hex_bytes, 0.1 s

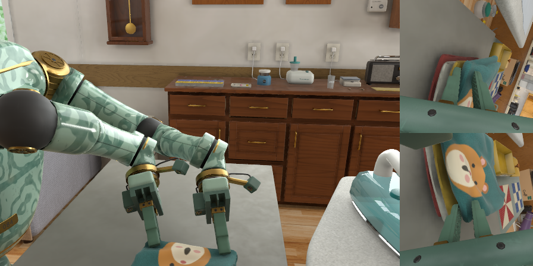R -83 400 567, 25 55 -80, -6 -81 -58, 18. L 44 408 555, 12 58 -80, -4 -80 -59, 19. Base. Camera 487, 0 31 95, 100 0 0

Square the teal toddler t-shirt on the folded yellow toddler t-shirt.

7FD821806800800800A6D802821801800800800AD2800800800
